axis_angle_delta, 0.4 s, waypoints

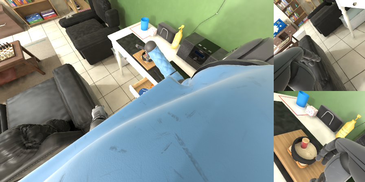R 480 -469 890, 11 4 -99, 37 -93 0, 44, tips 17 16 124, 26 77 125, 6 77 124, -13 40 66. L 293 50 862, 0 0 -100, -100 0 0, 96, tips 17 13 122, 29 -106 123, 6 -107 125, -18 -107 121. Camera 79 -39 1453, 35 -26 -90, -60 -80 0

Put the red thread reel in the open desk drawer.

right position: 10.1 -6.8 -0.3; rotation: 0.33 -0.88 -0.34 6.7; gripper: 4.4; thumb: 0.0 0.0 0.0; index: 0.0 0.0 0.0; middle: 0.0 0.0 0.0; ring: 0.0 0.0 0.0
left position: 0.0 0.0 0.0; rotation: -0.73 -0.67 -0.07 0.1
